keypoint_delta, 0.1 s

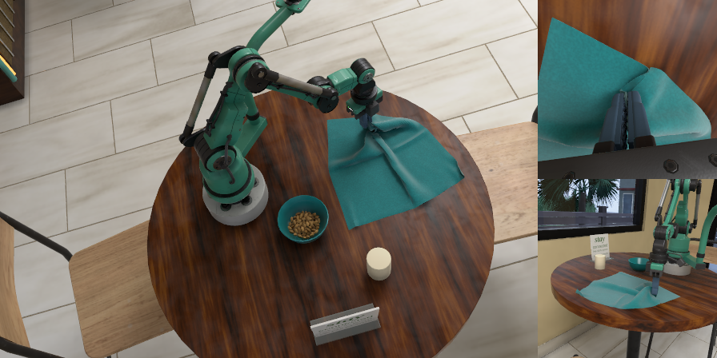R 35 1088 780, 1 100 1, 81 -2 59, 3. Camera 1866, -15 85 51, 98 17 0

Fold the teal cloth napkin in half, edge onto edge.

R505505495500500501495501493
